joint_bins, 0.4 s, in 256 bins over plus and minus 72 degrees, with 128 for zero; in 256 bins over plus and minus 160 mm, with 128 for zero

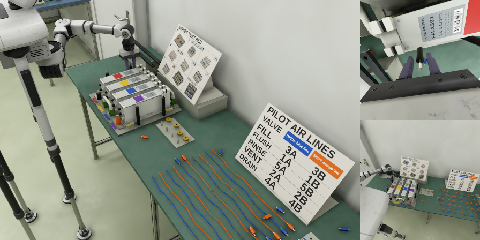R joints -69 96 87 113 84 91 44, 683 96 120, 0 2 -100, -100 -2 0, 34. Torso joints 670. Base. Camera 53 -1466 1082, 41 65 -64, 85 -53 1

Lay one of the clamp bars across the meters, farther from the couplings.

128 134 119 122 119 135 133 78 128 128 128 128
